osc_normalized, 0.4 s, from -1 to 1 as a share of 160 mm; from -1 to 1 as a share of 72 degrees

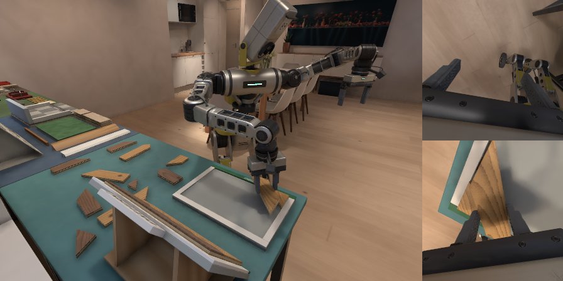R 561 -128 66, 1 10 -99, -9 -99 -10, 49. L 297 396 251, 0 0 -100, 0 -100 0, 110. Base. Camera 1096 -435 531, -88 19 -44, 22 98 -1

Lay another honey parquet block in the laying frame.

[0.020, 0.011, -0.147, 0.011, 0.000, 0.007, 0.21, 0.000, 0.000, 0.000, 0.000, 0.000, 0.000, -1.00, 0.000, 0.000, 0.000]
